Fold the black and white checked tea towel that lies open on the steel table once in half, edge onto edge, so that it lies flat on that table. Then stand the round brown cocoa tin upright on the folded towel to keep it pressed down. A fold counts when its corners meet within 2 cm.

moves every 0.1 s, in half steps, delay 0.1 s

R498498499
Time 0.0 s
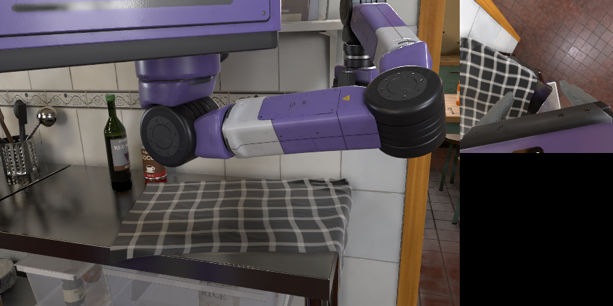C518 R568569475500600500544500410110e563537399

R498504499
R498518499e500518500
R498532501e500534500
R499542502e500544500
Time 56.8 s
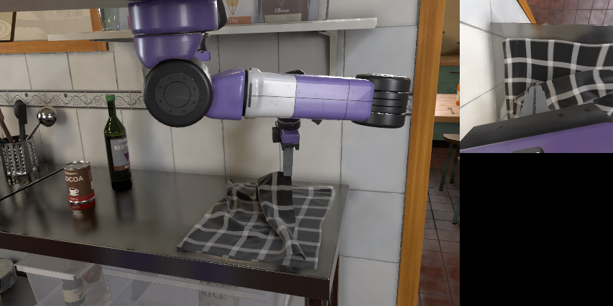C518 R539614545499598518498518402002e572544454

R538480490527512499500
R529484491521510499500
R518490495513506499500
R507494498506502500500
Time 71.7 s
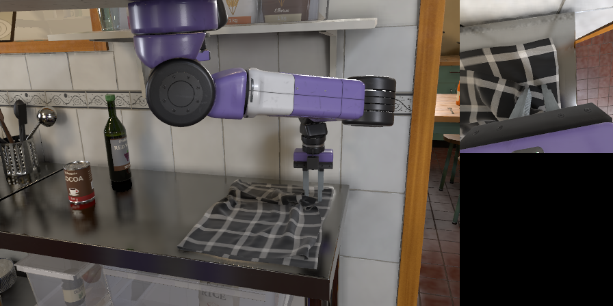C518 R558636546500600500597500478018e570546464

R499502498500500500491
hold
R500502500500500500495
hold
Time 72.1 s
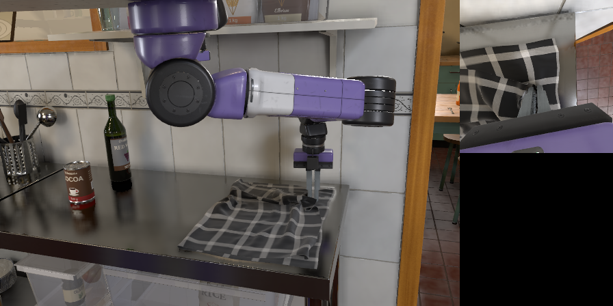C518 R558636546500600500598500478007e570546464

R499502498
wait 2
R501488498
R500474500
R500458506
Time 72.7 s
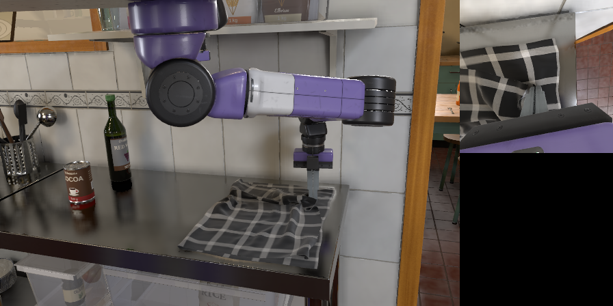C518 R558636546500600500598500478001e570546464

R503448513502500499500
R510444532508498494500
R518448548511498489500
R529472553511498489500
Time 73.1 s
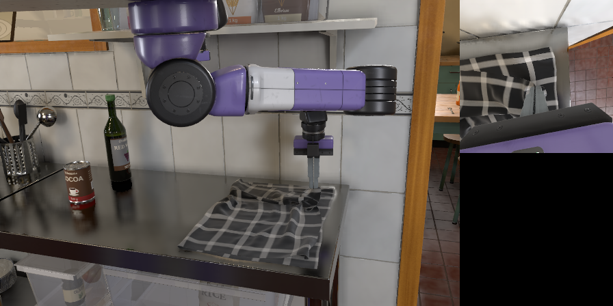C518 R559625550502600503598498478001e570540465

R537500554509496490500
R535512540506496491500
R522512527506498493500
R511506511
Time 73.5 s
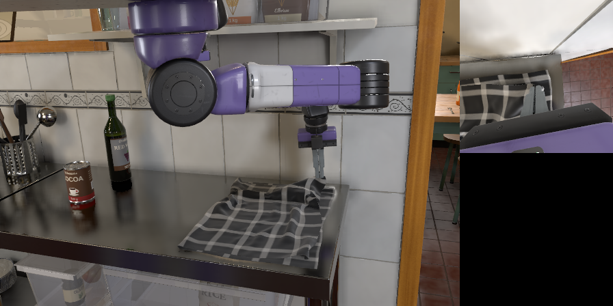C518 R566623561510599510598492480001e569539471

hold
hold
hold
R501498498
hold
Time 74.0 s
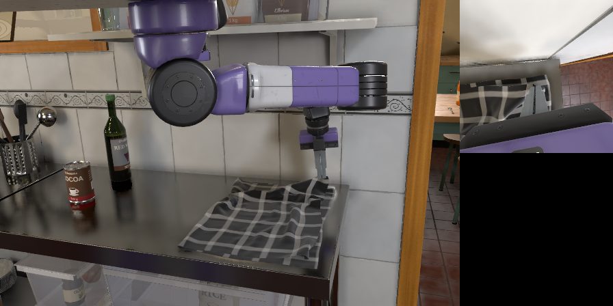C518 R568624563511599511598491480001e568540472

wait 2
R501502504502502501500
R501510511506504502500
R504518518509508505500
R506524522511510507500
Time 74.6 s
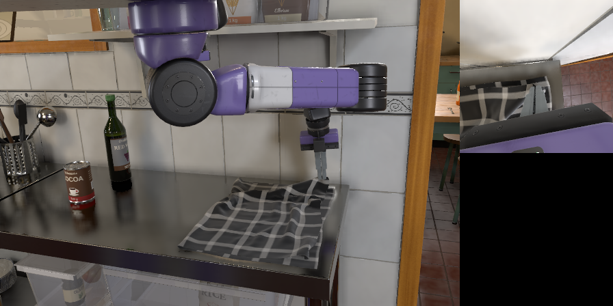C518 R568625564511599512598492479001e568541472

R505526518507506504500
R505524512
R502522507
R503518505502500501515
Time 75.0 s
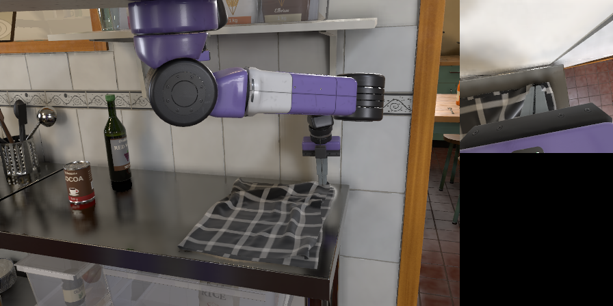C518 R569632568508598517597497474001e567546473

R504508501502500501513
R504500499
R502498499
R502498499
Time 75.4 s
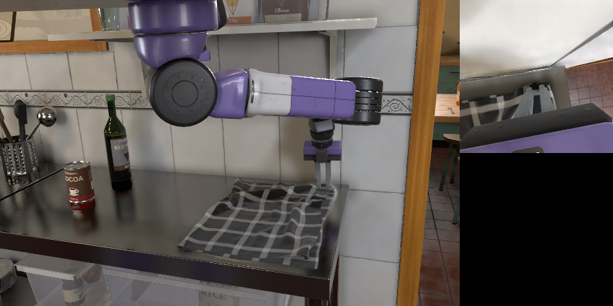C518 R570635569508598518597497474016e567548474

R512496495
R522496494
R531498492
R531494492
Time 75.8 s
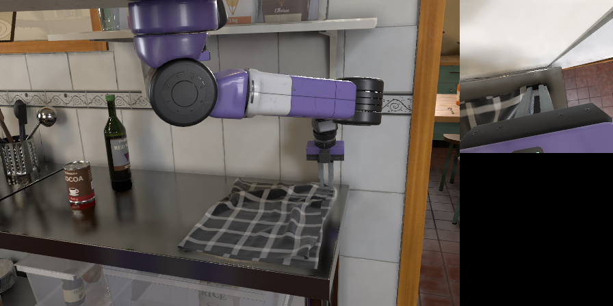C518 R573635568508598518597497474014e567548473

R522474489
R508454486e509484482
R495444472498500499500
R483446456495502503500
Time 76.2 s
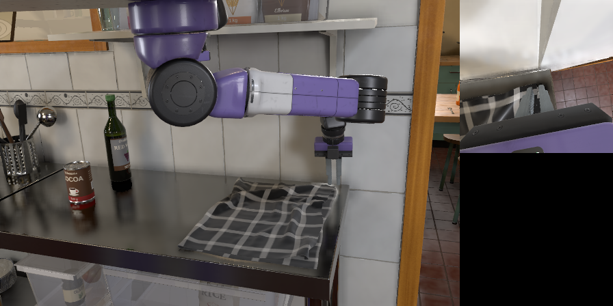C518 R578630566508598518597497474014e568546470

R471458430492504506500
R462470409489504510500
R458476402489504511500
R457480399489504511500
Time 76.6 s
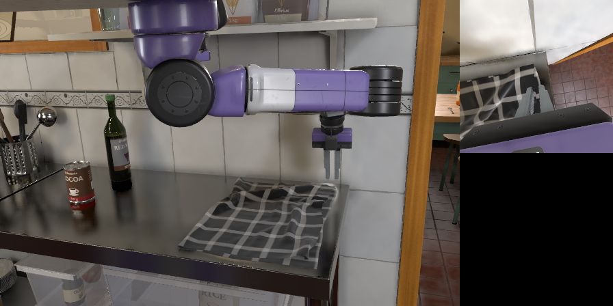C518 R574622554506599514596499472014e572540458

R455482397487504511500
R457482397487502511500
R457486399487504511500
R457490397487504511504
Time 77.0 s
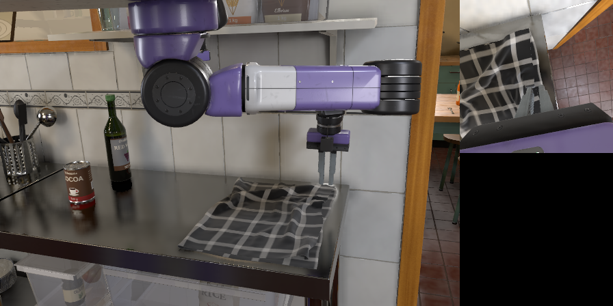C518 R563617529498600505595504469014e574536442

R457492397489506510500
R457494397490508506507
R459500398491508504500e487498426
R459502398490508506503e483502425
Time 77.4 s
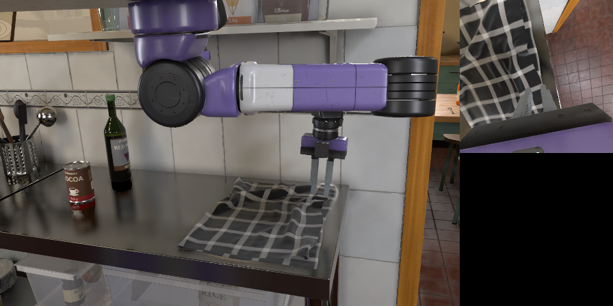C518 R554615507492600497593506465021e573533426

R459504398490508506500
R461504398491508504503
R462506403491508504500
R465506408491506504500
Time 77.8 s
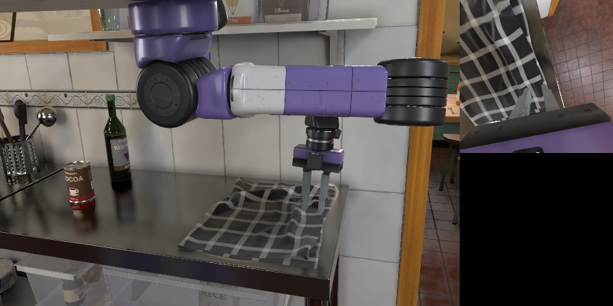C518 R546617484489599492591506458027e568532408

R471502430493506504500
R481500455495504503500
R491500479
R497498495498500499504
